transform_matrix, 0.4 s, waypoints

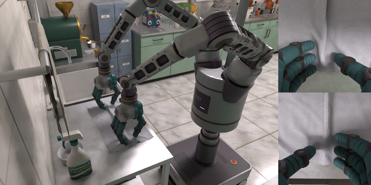R 743 -307 899, 2 0 -100, 100 4 2, 47, tips 0 -38 232, 37 36 235, 0 37 234, -37 37 234. L 730 65 898, 3 0 -100, -100 -4 -3, 46, tips 0 39 232, 37 -37 234, 0 -36 235, -37 -35 235. Camera 1034 856 1695, -36 -78 -52, -91 42 0
right matrix: -0.037 0.999 0.017 0.743 0.999 0.037 0.003 -0.307 0.002 0.017 -1.000 0.899; gripper: 0.047; thumb: 0.000 -0.038 0.232; index: 0.037 0.036 0.235; middle: 0.000 0.037 0.234; ring: -0.037 0.037 0.234
left matrix: 0.038 -0.999 0.034 0.730 -0.999 -0.038 0.004 0.065 -0.003 -0.034 -0.999 0.898; gripper: 0.046; thumb: 0.000 0.039 0.232; index: 0.037 -0.037 0.234; middle: 0.000 -0.036 0.235; ring: -0.037 -0.035 0.235

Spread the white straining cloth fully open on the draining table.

right matrix: -0.037 0.999 0.021 0.743 0.999 0.037 0.003 -0.307 0.002 0.021 -1.000 0.886; gripper: 0.046; middle: 0.000 0.035 0.234; ring: -0.037 0.036 0.234
left matrix: 0.038 -0.998 0.041 0.730 -0.999 -0.038 0.008 0.066 -0.006 -0.041 -0.999 0.886; thumb: 0.000 0.038 0.232; index: 0.037 -0.035 0.234; middle: 0.000 -0.036 0.234; ring: -0.037 -0.036 0.234
